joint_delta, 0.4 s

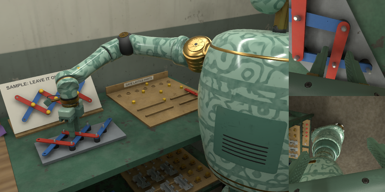R joints 138 51 -96 123 -96 121 -148, 344 -201 332, 0 0 -100, 0 -100 0, 110. L joints 134 87 73 84 -70 -84 -36, -208 628 46, 0 0 -100, 94 35 0, 32. Torso joints 317. Base. Camera -804 -140 628, 74 53 -42, 57 -82 -3

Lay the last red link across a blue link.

L486439489570501468497499
